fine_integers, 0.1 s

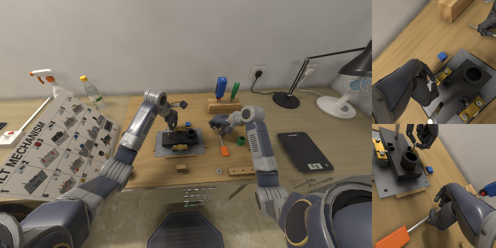R 523 -200 45, -1 2 -100, 79 62 0, 11, tips 18 29 106, 17 66 108, 6 44 74, -10 40 66, -21 39 60. L 548 22 65, -34 -6 -94, -91 27 32, 0, tips 16 -35 107, 19 -54 108, 7 -44 67, -10 -41 60, -21 -40 54. Base. Head -4 50. Camera 111 -6 619, 64 -5 -77, -7 -100 0
52326,-20015,4549,-13699,-28063,-168,1052,1767,2901,10646,1743,6552,10753,594,4354,7370,-1019,3987,6591,-2137,3877,5971,54795,2210,6501,17138,-22337,-2345,0,1621,-3541,10654,1876,-5390,10834,652,-4413,6700,-969,-4120,6014,-2114,-4027,5446,0,0,0,-740,8712

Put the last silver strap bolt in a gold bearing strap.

52334,-20026,4540,-13699,-28064,-167,1051,1767,2909,10645,1711,6515,10736,573,4391,7401,-1028,4045,6553,-2117,3893,6010,54800,2269,6035,17142,-22342,-2343,0,1638,-3761,10548,1913,-5109,10690,648,-4422,6680,-976,-4116,6014,-2080,-4030,5457,-6,-14,-6,-736,8712
